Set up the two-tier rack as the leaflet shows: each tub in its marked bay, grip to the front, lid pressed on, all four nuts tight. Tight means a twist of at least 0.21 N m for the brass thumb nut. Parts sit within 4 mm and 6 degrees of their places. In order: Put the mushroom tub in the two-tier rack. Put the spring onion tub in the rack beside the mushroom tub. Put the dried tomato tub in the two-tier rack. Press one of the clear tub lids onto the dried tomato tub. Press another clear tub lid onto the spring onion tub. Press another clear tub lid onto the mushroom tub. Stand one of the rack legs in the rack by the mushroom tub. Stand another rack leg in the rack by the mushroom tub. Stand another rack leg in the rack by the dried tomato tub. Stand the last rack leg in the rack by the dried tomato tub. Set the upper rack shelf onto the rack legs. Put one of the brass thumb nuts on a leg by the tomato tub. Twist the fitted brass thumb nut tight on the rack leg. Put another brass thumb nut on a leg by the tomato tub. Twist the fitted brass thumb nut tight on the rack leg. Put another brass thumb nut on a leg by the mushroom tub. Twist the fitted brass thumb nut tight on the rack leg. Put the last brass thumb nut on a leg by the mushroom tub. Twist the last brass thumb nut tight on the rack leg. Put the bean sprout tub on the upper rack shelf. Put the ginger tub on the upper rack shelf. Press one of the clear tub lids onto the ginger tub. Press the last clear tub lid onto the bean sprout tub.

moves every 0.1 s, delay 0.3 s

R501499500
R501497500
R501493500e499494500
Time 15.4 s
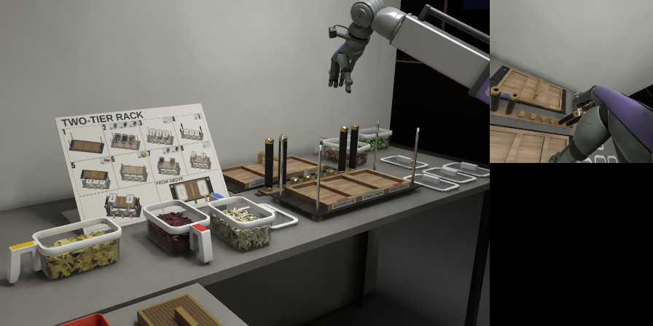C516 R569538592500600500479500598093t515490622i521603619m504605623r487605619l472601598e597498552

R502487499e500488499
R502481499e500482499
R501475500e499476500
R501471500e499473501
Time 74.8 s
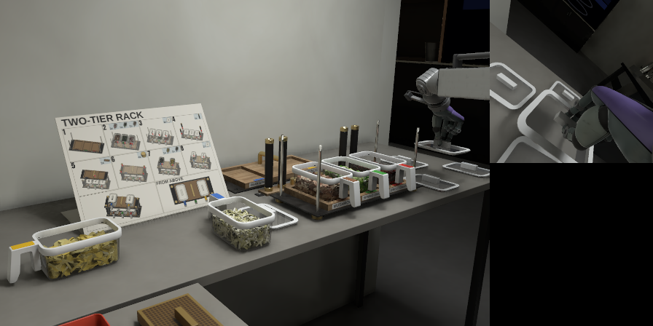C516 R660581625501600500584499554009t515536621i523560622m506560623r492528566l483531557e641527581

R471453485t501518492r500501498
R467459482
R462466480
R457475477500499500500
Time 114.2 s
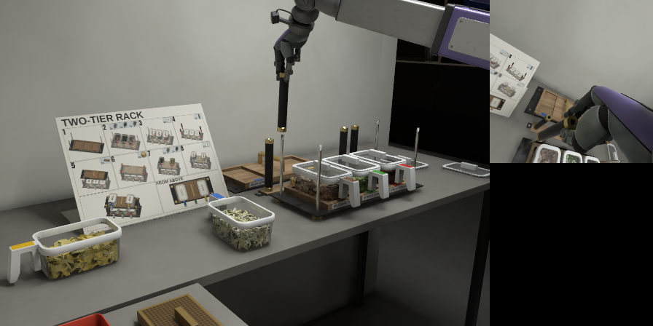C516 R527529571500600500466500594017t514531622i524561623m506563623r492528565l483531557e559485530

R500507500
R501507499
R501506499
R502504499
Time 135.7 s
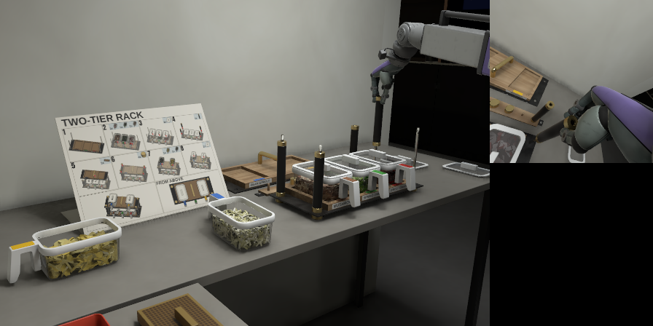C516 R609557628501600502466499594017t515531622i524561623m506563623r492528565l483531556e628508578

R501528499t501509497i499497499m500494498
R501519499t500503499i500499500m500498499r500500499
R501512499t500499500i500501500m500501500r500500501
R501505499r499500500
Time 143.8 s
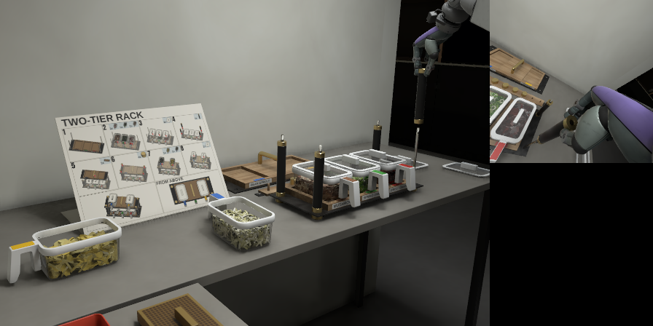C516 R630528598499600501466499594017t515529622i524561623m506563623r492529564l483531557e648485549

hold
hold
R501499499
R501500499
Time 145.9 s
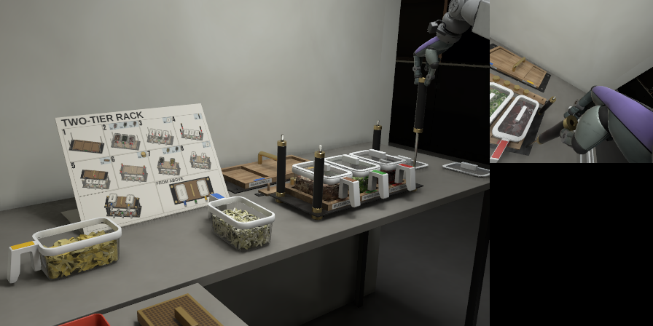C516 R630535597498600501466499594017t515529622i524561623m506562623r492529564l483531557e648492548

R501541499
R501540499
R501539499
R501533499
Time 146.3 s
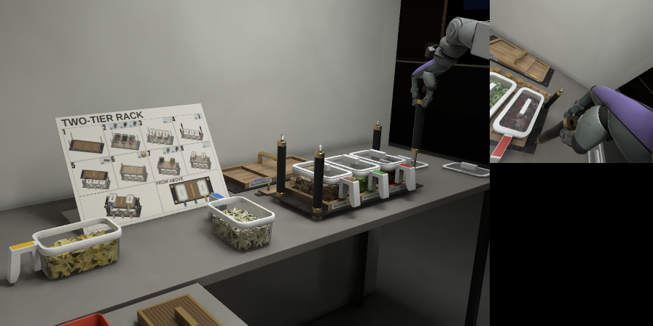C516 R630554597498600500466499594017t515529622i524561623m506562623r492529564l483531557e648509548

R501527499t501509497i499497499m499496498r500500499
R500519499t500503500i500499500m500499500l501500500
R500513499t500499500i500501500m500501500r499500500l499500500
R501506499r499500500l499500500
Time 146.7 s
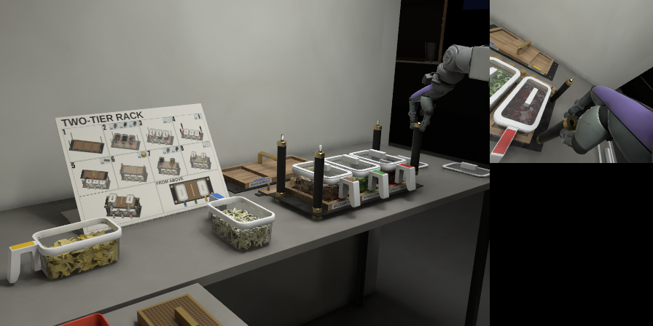C516 R630569597498600500466499594017t515529622i524561623m506562623r492529564l483531557e648519547

Rt500499499i500501500r499500500l500500501
Rt500499500i500501500m500501500r501500500l501500500
Rt500497500i500503500m500503500r501500500
Rt500494500i500509500m500508500r500500503l501500502
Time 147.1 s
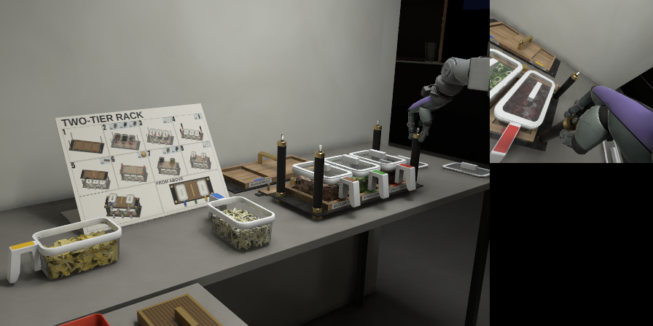C516 R630575597498600501466499594020t515528622i524563623m506564623r491529564l482531556e648525547

Rt500493500i500510500m500509500r499501507l501499506
Rt500496500r499501506l500501510
Rl500500506
Rr500501503
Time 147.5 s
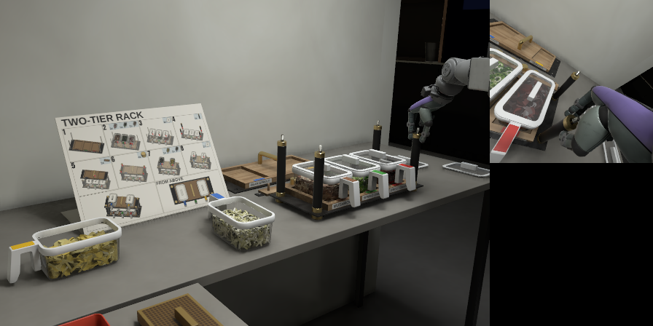C516 R630575597498600501466499594033t515523622i524570623m506571623r492529567l483531558e648525547

R501496500r500501503l500500505
R501486500r500501503
R500476500t500501500i500499500m500499500r500501503
R500468499r500501503
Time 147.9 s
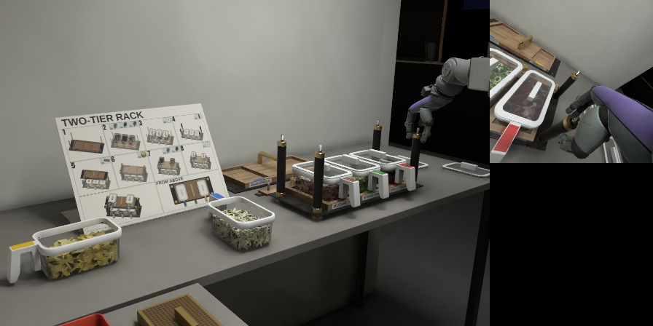C516 R630575597498600501466499594038t515521622i524574623m506574623r491530573l482531565e648524547

R500466500500501500500l500501502
R499473503500504500500
R497484508500509500500l500501502
R494493513500513500500l500501502
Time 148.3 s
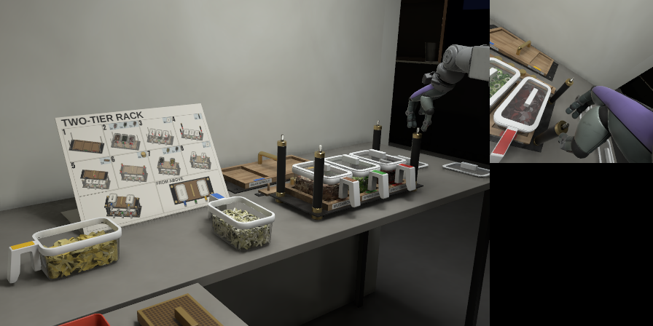C516 R630563597498600501467499594036t515522622i524573623m506573623r492531577l482531569e648515547

R492498516500516500500
R491500517501517500500
R492499515501515500500
R496499508501509500500
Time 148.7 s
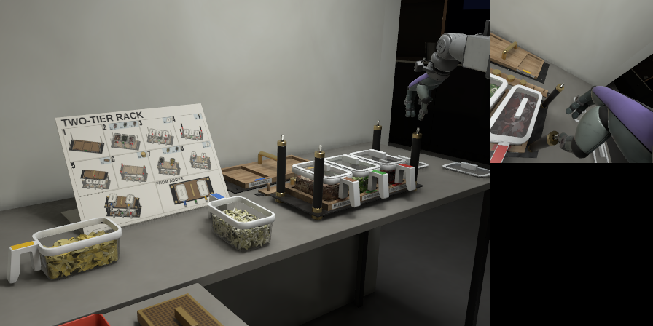C516 R628559603498600500484499599036t515522622i524573623m506573623r491532578l482532570e642511551

R499499502
hold
R501499499500500500500
hold
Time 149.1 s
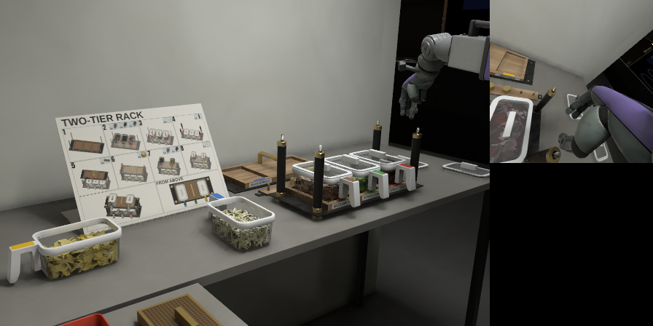C516 R625559607498600501498499600036t515522622i524573623m506573623r491532578l482532571e637511554

B501504500
B503511500
B506521500
B509531500
B512540500
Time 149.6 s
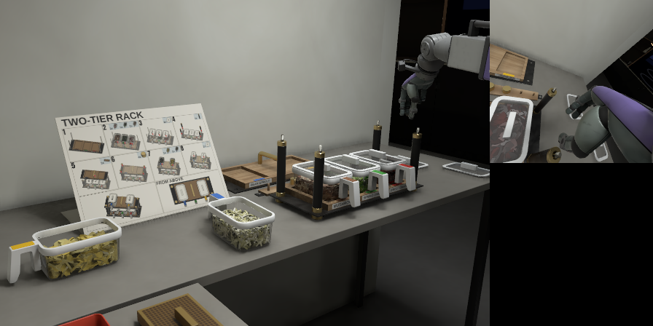C516 R624559607498600501498499600036t515522622i524573623m506573623r491532578l482532571e634511554

B515547500
B517554500
B518558500
B518562500
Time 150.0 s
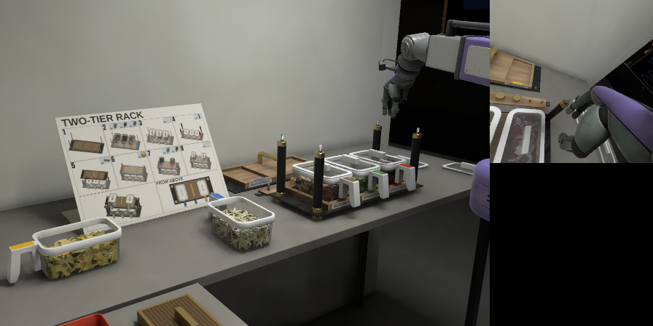C516 R606559608498600501498499600036t515522622i524573623m506573623r491532578l482532571e617511556

B519563500
B519564500
B518561500
B517557500
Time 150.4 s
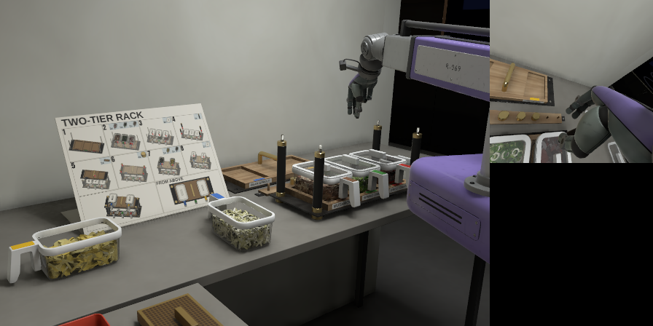C516 R578559611498600501498499600036t515522622i524573623m506573623r491532578l482532571e589511558

B516553500
B514546500
B512538500
B509530500
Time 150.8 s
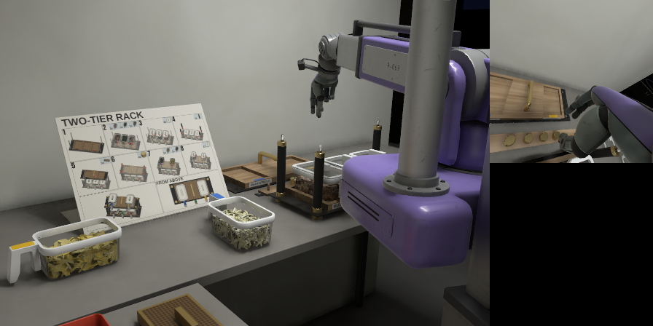C516 R551560613499600501498499600036t515522622i524573623m506573623r491532578l482532571e563511560

B506520500
B503509500
hold
hold
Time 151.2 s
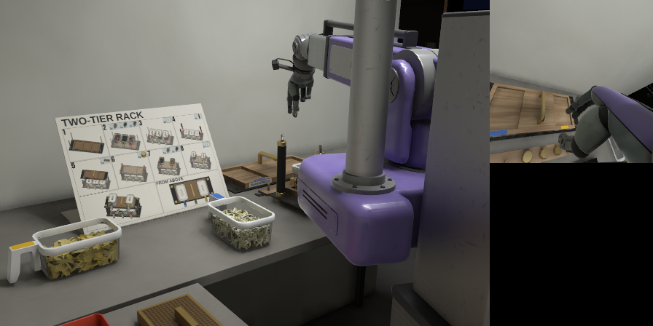C516 R537560614499600501498499600036t515522622i524573623m506573623r491532578l482532571e549511562

hold
R495499508500505500500
R491499517500510500500
R486501525500514500500
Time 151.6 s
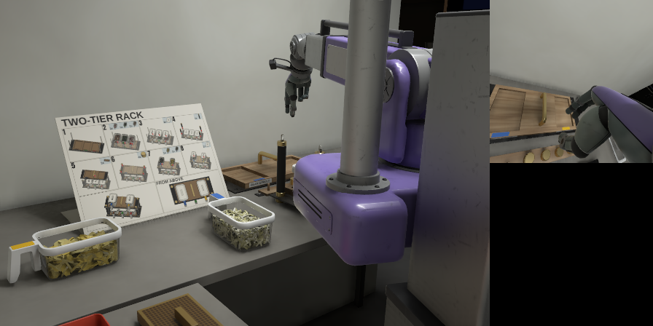C516 R537559614498600501498499600036t515522622i524573623m506573623r491532578l482532571e548511562

R485503527500517500500
R485507527500518499500
R486511524500518499500
R488514521501518500500
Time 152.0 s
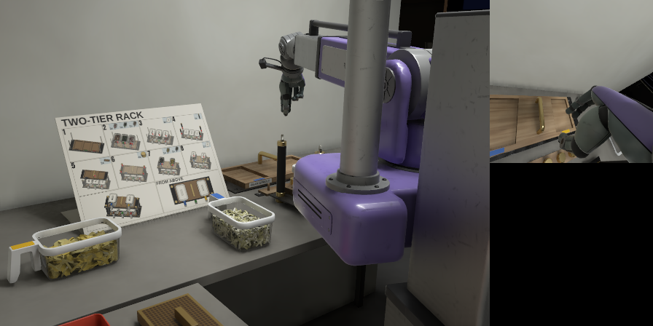C516 R532560624499600501517499599036t515522622i524573623m506573623r491532578l482532571e539512571

R490517519501518500500
R492521516500518500500
R493525513500518500500
R494529510500518499500
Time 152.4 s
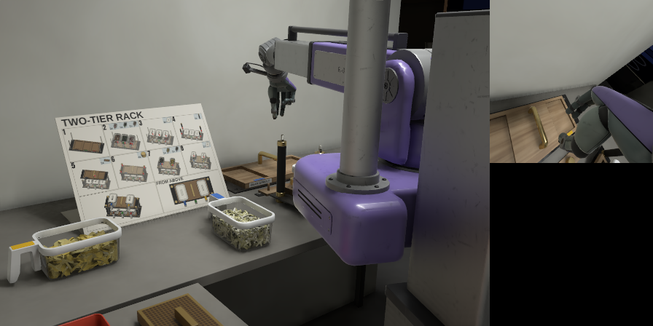C516 R526566633499600501542499591036t515522622i524573623m506573623r491532578l482532571e527517582

R496533508500518499500
R497535506500518500500
R497534505500517500500
R498530504500515500500
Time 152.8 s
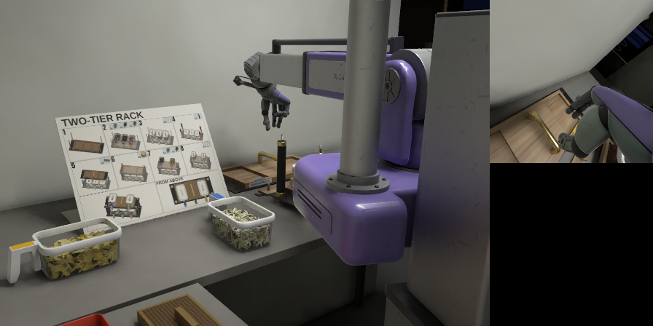C516 R524579639500600501564499577036t515522622i524573623m506573623r491532578l482532571e518528591

R499523503500512500500
R500513501
R501504500500502500500
hold
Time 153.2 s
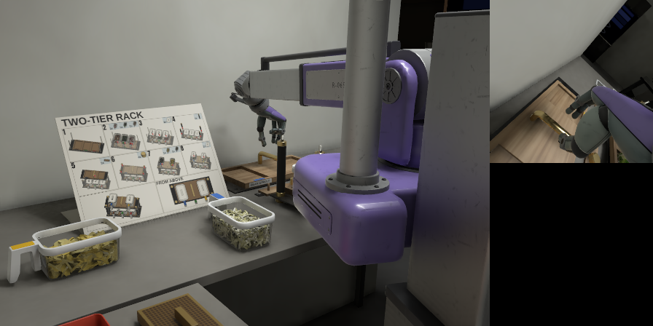C516 R522592641500600501580499561036t515522622i524573623m506573623r491532578l482532571e512539597

hold
hold
R502505500
R503512500
R503516500
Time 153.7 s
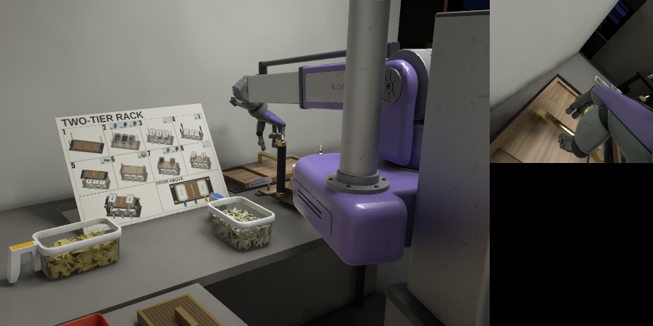C516 R522593641500600501581499559036t515522622i524573623m506573623r491532578l482532571e512540598

R503516499t500502500i500498500m500498500
R502515499t500505500i500494500m500494500
R501513499t500505500
R501507499t500505500i500494500m500494500
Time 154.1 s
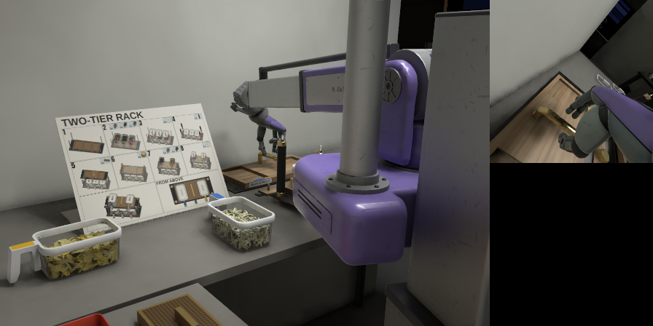C516 R523600641500600500581499559035t515522622i524572623m506573623r491532578l482532571e512546598

Rt500505500i500494500m500494500
Rt500504500i500494500m500494500
Rt500505500i500494499m500494500
Rt500505500i500495499m500494500
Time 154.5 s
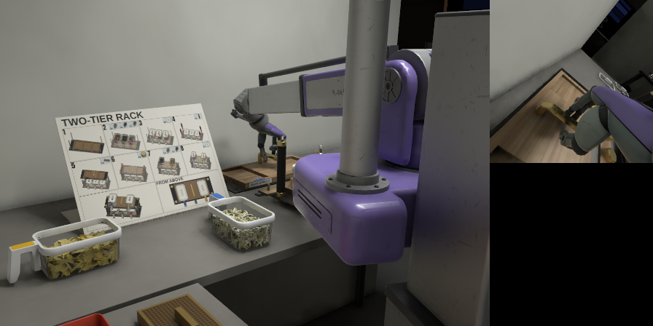C516 R523604641500600500581499559022t515528622i524565623m506565623r491532578l482532571e512549598

Rt500505500i500496499m500494500
Rt500505500i500502501m500494500
Rt500505500m500499500
R500499499t501505498i499501500m500496498
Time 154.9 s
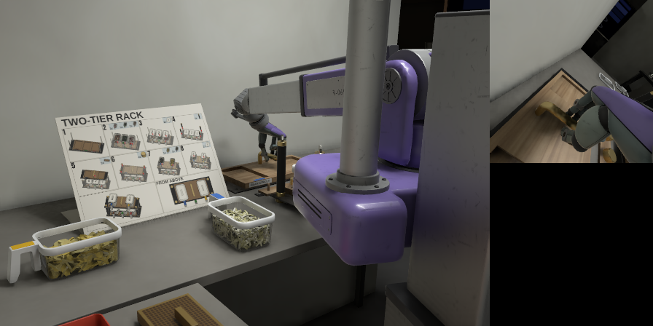C516 R524604641500600500581499559011t515534622i524560622m506559624r491532578l482532571e513549598

Rt502514494i498494499m499491495r500499496l501500498
Rt503522489i498489497m499485492l502499496
Rt503524488i498488496m499484491r500499496
Ri498488497m498483492r500499496l502499496
